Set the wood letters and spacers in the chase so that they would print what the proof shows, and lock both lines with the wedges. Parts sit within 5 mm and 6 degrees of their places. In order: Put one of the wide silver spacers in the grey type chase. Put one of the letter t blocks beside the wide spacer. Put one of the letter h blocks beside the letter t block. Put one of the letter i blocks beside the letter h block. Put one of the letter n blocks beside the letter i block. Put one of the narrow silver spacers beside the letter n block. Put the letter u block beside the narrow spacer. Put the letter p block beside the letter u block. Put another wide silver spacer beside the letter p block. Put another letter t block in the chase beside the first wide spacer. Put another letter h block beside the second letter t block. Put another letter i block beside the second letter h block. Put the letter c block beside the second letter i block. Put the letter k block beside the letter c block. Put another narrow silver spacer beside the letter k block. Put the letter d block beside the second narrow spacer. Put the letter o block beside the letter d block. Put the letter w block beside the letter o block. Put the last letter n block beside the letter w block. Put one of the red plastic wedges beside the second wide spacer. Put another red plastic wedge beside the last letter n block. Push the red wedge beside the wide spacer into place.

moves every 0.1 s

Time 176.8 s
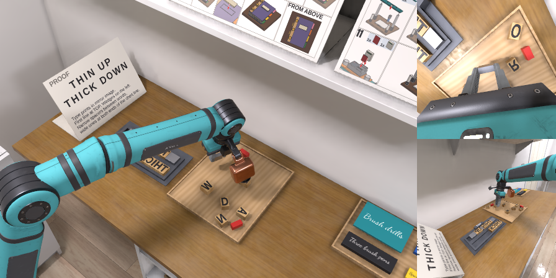C550 R503774466490598518587500548033

R446498509500485500500
R445498509500486500500
R445498509500487500500
R445499510500487501500
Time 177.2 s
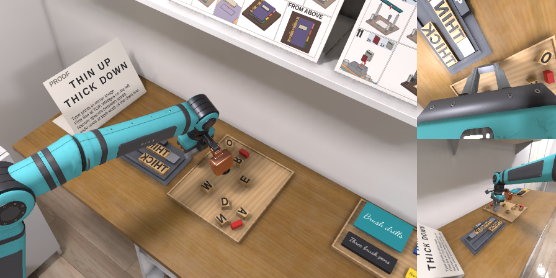C550 R483774469487598516577500564033

R445499510500488501500
R445498510500489500500
R445499510500491500500
R445500510500491500500
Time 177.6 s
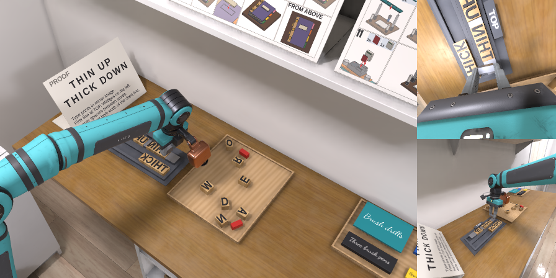C550 R462774473485598514567500575033

R446503509500492501500
R448506508500493501500
R456510507500495500500
R467514506501496500500
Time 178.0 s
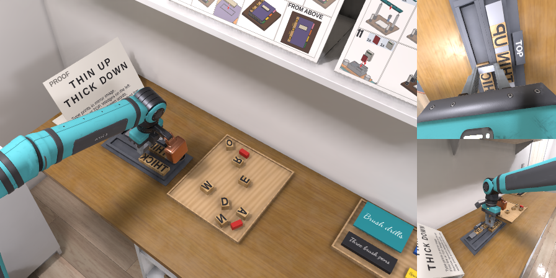C550 R443777476484598512559500580033

R481515503
R492514500
R498510499
R500506499
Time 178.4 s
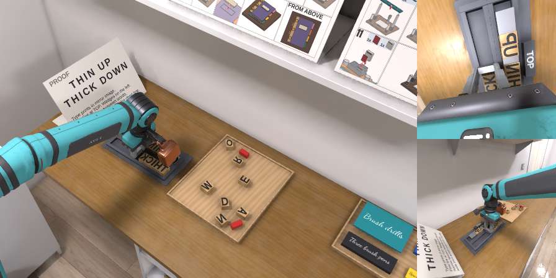C550 R438782476483598512558500582033

R500502500
hold
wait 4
R500499499
hold
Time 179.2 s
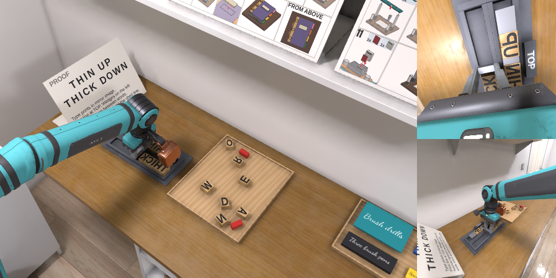C550 R438783477483598512558500582033

hold
hold
R499500499
R499501499
R500502499
